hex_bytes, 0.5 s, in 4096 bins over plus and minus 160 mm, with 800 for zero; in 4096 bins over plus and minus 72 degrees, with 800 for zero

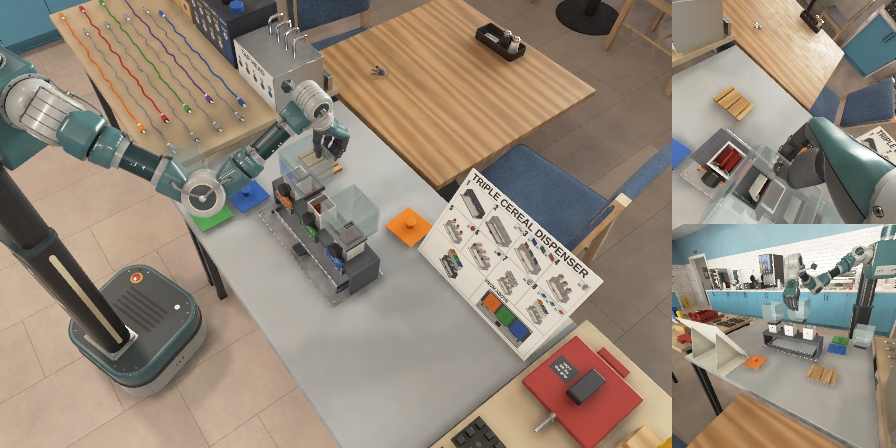R -35 1024 959, -24 96 -17, 70 29 65, 0, tips 15 37 124, 20 52 126, 5 52 125, -12 48 122, -28 49 109. Base. Camera 1320, 0 82 58, 100 0 0

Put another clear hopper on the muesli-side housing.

5AE8278277F88027FFFFF800800800800800800800800800800800800800800800800800800
